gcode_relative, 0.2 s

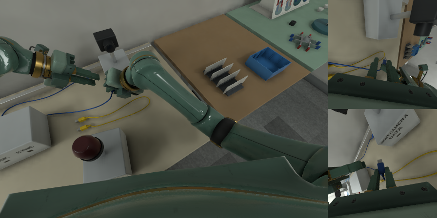R 458 140 119, 31 65 -69, 7 -74 -66, 16. L 485 196 151, 20 -66 -73, 7 -73 68, 23. Base. Camera 147 -8 513, 47 -6 -88, -12 -99 0

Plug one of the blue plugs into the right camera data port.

T1 G91 G1 X2.8 Y-5.1 Z-8.1 A-4.9 B0.0 C1.9 S0.0
T2 G91 G1 X1.6 Y18.1 Z-3.4 A3.5 B-0.9 C2.1 S22.9
